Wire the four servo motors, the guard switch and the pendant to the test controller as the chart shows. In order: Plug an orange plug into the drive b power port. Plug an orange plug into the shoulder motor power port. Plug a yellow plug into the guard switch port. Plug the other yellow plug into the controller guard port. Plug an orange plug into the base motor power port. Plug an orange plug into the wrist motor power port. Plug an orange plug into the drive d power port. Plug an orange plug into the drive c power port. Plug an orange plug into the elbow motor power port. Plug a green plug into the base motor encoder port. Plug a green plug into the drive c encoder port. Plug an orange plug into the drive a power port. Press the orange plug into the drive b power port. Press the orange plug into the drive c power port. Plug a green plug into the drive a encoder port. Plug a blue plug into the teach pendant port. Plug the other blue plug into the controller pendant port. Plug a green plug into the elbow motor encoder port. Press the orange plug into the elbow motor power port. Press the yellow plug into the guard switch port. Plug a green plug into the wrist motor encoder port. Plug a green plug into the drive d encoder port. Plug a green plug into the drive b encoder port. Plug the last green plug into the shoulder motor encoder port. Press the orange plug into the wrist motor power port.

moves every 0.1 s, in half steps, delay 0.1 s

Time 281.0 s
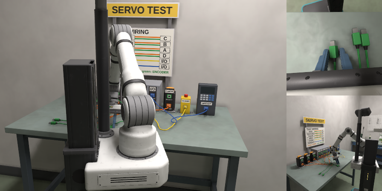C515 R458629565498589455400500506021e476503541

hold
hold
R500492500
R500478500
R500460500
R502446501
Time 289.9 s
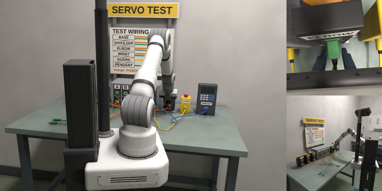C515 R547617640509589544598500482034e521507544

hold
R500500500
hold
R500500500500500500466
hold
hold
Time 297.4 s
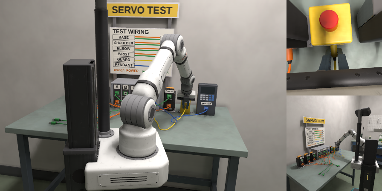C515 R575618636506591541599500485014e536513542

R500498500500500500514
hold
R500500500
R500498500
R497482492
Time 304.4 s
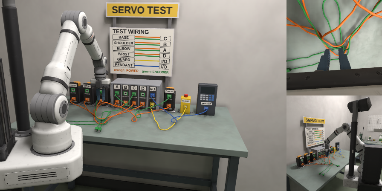C515 R441602611499600501599501486018e426490532

R498570506500460500500
R498576506500462500500
R498578506500472500500
R499574504500486500500
R499566502
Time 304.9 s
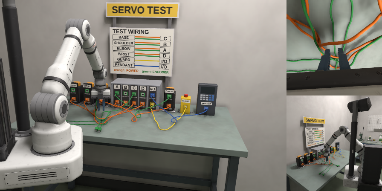C515 R439621612499600501599501513018e427498541

R500552500
R500538500
R500520500
R500508500
hold
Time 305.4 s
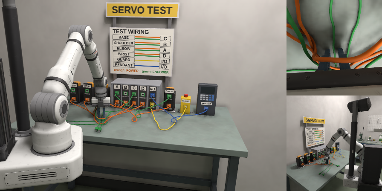C515 R439631612499600501599501514018e428505547

hold
R500498500500500500497
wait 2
R500500500500500500497
hold
R500500500500500500497
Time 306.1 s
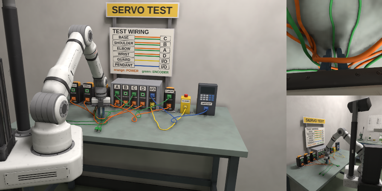C515 R439631612499600501599501514012e428505547

hold
R500500500500500500497
hold
hold
R500498500
R498486499
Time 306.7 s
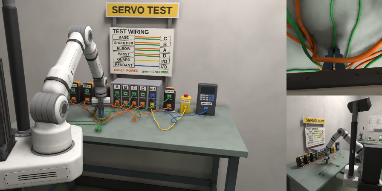C515 R439631612499600501599501514004e428505547

R498472499500500500507
R500454500
R501442498
R500434500
R500432500
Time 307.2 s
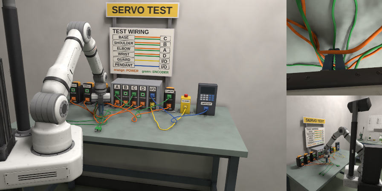C515 R439621612499600501599501514004e427498542

R501432503
R504432506
R507432509
R510432513
R510432517
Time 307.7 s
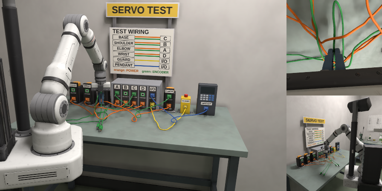C515 R440606613499600501599501514004e426493536

R510434517
R510434517
R510434517
R511440515
R509448515
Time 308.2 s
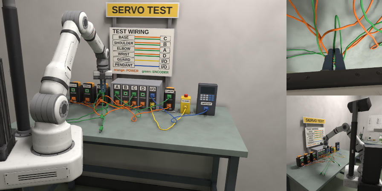C515 R443587618499600501599501514004e427490532

R506458511
R503468508
R503482503
hold
hold
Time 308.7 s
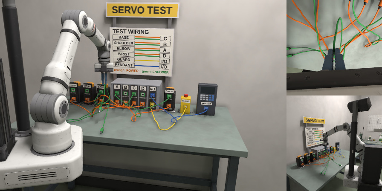C515 R444579620499600501599501514004e427489531

hold
hold
hold
R499488502502500501500
R499476504506500500500
R500464504516500502500
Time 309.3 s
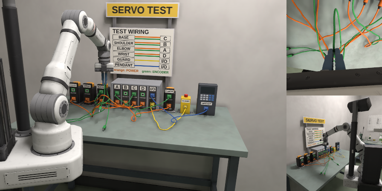C515 R444578621499600502599501514004e427488530

R502458505529500503500
R503450508543500505500
R501446509552500506500
R501446509557500508500
R501448509560500507500
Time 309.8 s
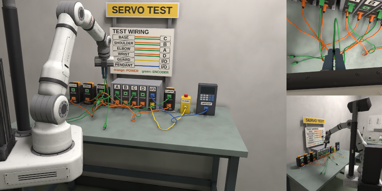C515 R444567622495595529599500514004e426480517

R501448509556500505500
R501446507548500504500
R503446508535500503500
R503448508523500503500
R501452509
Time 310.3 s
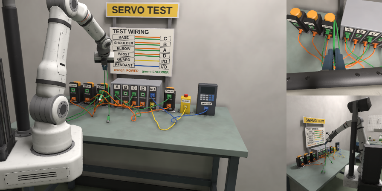C515 R445552623491573567599499514004e424473501

R499458508504500501500
R501466507
R501476503
R502484501
hold
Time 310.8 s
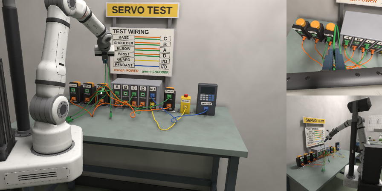C515 R445543625490570571599500514004e423472498

hold
hold
hold
hold
hold
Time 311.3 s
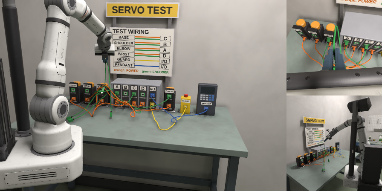C515 R446542625490570571599500514004e423472498

R501494509500500500509
R503490519
R505484530503502499500
R505480536504504500500
R506476539506506500500
R507476542508508501500
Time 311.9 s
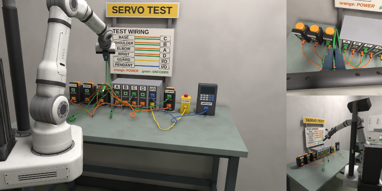C515 R446539631492569572599499512004e424474503

R507476542511510500500
R507474542513510501500
R507474542513512501500
R509478542513512499500
R508480544515512500500
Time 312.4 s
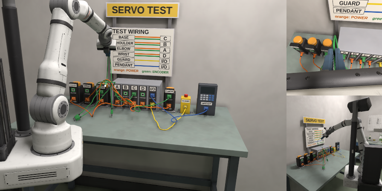C515 R449533642498562578600499503004e425476508

R509482542515512500500
R508482544513514499500
R508484544513514499500
R505484545513512499500
R508484544512510498500
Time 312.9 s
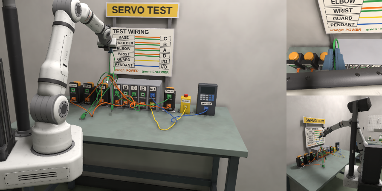C515 R451529653508553585600499491004e425479515

R509486547512508498500
R507486546510508497500
R507488542507506499500
R507486537507504499500
R506488528
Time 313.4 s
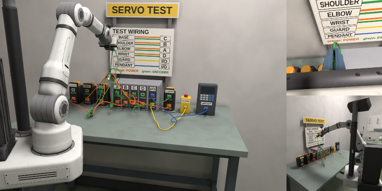C515 R453527663514547587599499485004e425483522

R504490521
hold
R501494503
R500494500
hold
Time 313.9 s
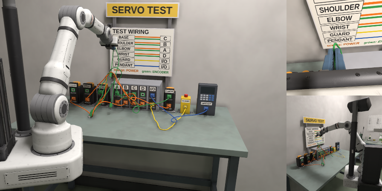C515 R454526668515546588599499484004e426485526

hold
hold
hold
hold
hold
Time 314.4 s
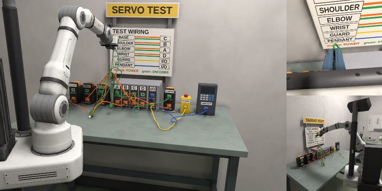C515 R454525668515546588599499484004e426485526

R497502481500502500507
R492508460498500499500
R486514438495498502500
R487522426488498504500
R486530417479496504500
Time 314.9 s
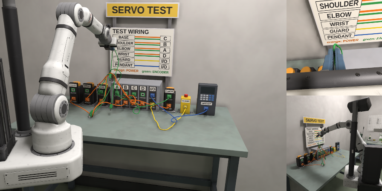C515 R452527661514547587599499484004e425482520

R483534413471494503500
R483540413465494506500
R483548418461494506500
R485554420457492506500
R486558421455490505500
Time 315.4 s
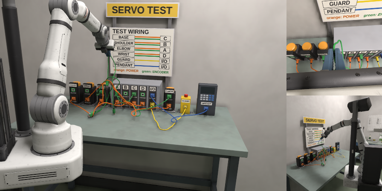C515 R448536640509567574599499489004e423476508

R488562424453490505500
R487566430453492505500
R488576444455492504500
R489586457458492503500
R492592467462494502500
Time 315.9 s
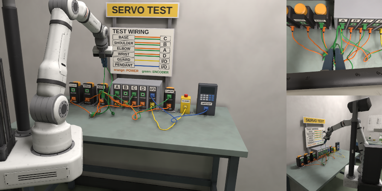C515 R445552624501590544600500497004e423476509

R493590474470496501500
R496584477478496500500
R497574481485496500500
R497558486489498500500
R498542488
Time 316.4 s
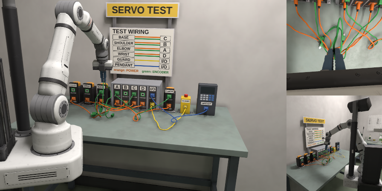C515 R444575618499598521600500501004e425481520

R499524493
hold
hold
hold
hold
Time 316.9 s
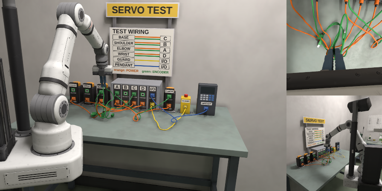C515 R443581616500598519600500502004e425482522

hold
R502498505
R504498512
R505498519504500501500
R505496526506500500500
R505494526509500499500
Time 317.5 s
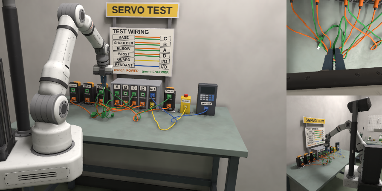C515 R444580620499598521600501502004e426484523

R504492527513500499500
R505486526517500500500
R506480522517500500500
R504474517517500500500
R503474514517500500500
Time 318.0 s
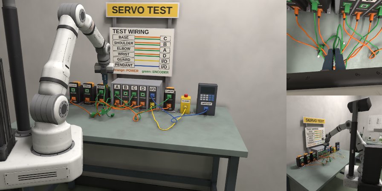C515 R445576626499594533600500502004e426483522

R502472512515500500500
R502472512513500499500
R502474512509500499500
R503478510506500500500
R501482507
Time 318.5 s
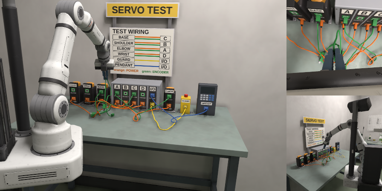C515 R446570628499591542600500502004e426481519

R500486506
hold
hold
hold
hold
R500512494500502500500
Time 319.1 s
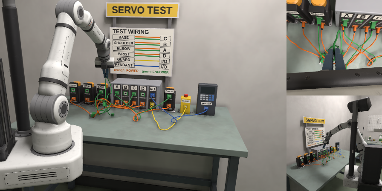C515 R446568629499590543600500502004e426481518

R501526487500504500500
R501540481500510500500
R501548477498516499500
R500556474498524499500
R500560472497530501500
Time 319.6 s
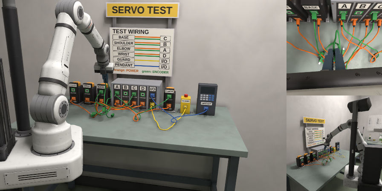C515 R447578624504590542600500490004e425481519

R502562475497536501500
R504564478496540500500
R507566481496542500500
R510566485497540501500
R511564489497536501500
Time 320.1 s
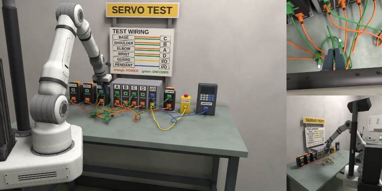C515 R449595619517592536590500457004e424484525

R510562491497532501500
R509560493497526501500
R509554495499518502500
R506542496500510500500
R503530497
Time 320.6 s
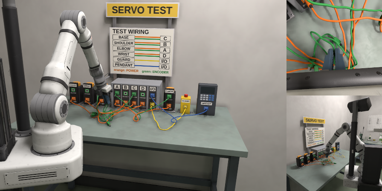C515 R452609617523592531580500440004e425490533

R501516496500502500500
R501506498
hold
hold
R500498500500500500524
hold
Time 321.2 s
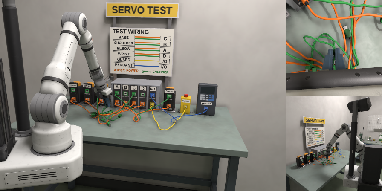C515 R452611616523592530580500440004e425491534

hold
R500500500
hold
hold
R500496500
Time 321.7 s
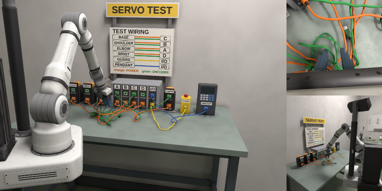C515 R452611616523592531580500440028e425491534

R503480503500506500500
R503462508500516500500
R503448508501534498500
R505446504501550498500
R504450495501560498500
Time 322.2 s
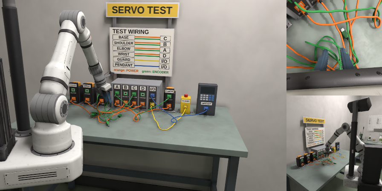C515 R453602617530592525565500424028e423489532

R503458488501564498500
R501464481501564496500
R501468477501564496500
R500472474501566498500
R500476474501566498500
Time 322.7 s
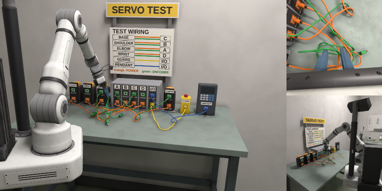C515 R454593611540591508519500402028e421488531

R500482474499564497500
R498488473499564497500
R497500471499564497500
R495510470499564497500
R494520467497564497500
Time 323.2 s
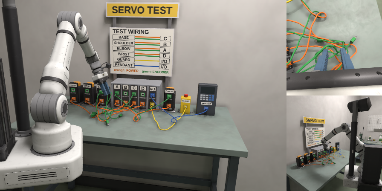C515 R452591602539590481456500410028e421492535

R493526465498564499500
R492534460498558499500
R492536460498550499500
R490534461498534499500
R491528468498520499500
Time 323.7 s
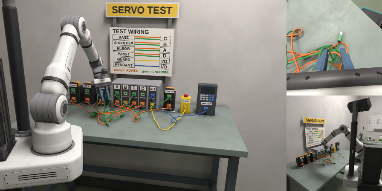C515 R449599592527589464420500440028e423495539

R495516481500508500500
hold
hold
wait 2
R509506493498502499495
R520514489496504499500
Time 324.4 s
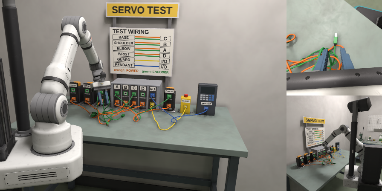C515 R449601589525589463418500443028e424495539

R530526484491512494500
R533536483487518490500
R528550485482522491500
R519556490482522491500
R511556494485516494500
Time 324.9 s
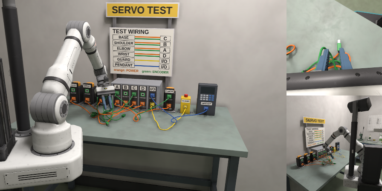C515 R455608586525584453412500453023e428502545

R506550496
R503538497498502499500
R503528499
R500516500
hold
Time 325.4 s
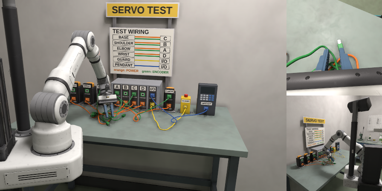C515 R457620585524580445409499460023e430511552

hold
hold
hold
R497484501
R494466504
R488446504
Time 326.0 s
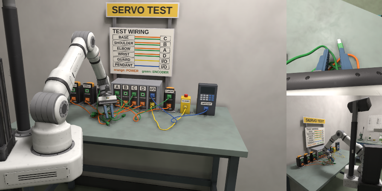C515 R456619585524580445409499459023e430510551

R484436502
R475434488
R471444469
R484470448
R502500441
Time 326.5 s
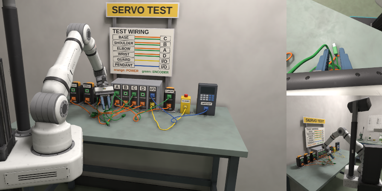C515 R451605583524580446409499459023e426502545

R513528451
R513542468
R508542486
R502534494
R501520498
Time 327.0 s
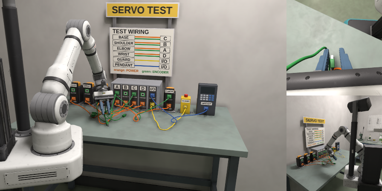C515 R453612573524580445409499459023e428500543

hold
hold
R498500499
hold
hold
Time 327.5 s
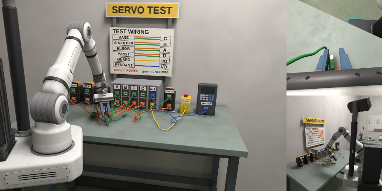C515 R453613572524580445409499459023e428501544

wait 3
R491504501
R481510503
R475520507500502500500
R478526511500504500500
R483534515500504500500
